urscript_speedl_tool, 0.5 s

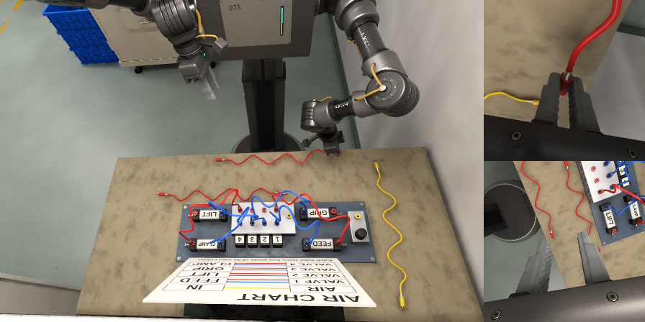R -140 554 536, 20 97 -12, -16 -9 -98, 30. L 268 977 575, 41 91 -3, 8 0 100, 12. Base. Camera 1048, -9 87 49, 99 11 0

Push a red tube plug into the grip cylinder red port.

speedl(in_tool([0.000, 0.000, 0.000, 0.00, 0.00, 0.00]), a=5) # right
rq_move(185) # right
speedl(in_tool([-0.020, -0.026, -0.071, -0.08, 0.34, -0.18]), a=5) # left
rq_move(255) # left
set_base([0.000, 0.000, 0.000])
